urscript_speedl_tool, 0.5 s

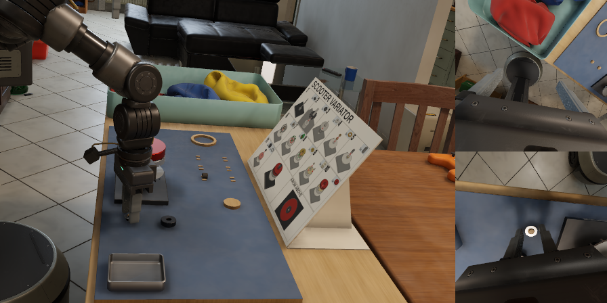R -126 592 977, 0 100 0, -48 0 88, 33. L -319 299 1624, 0 100 0, 52 0 -85, 110. Base. Camera 623, 5 40 92, 99 -13 0

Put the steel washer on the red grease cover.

speedl(in_tool([0.001, 0.001, -0.001, 0.00, 0.00, 0.00]), a=5) # right
rq_move(192) # right
speedl(in_tool([0.000, 0.000, 0.000, 0.00, 0.00, 0.00]), a=5) # left
rq_move(0) # left
set_base([0.000, 0.000, 0.000])
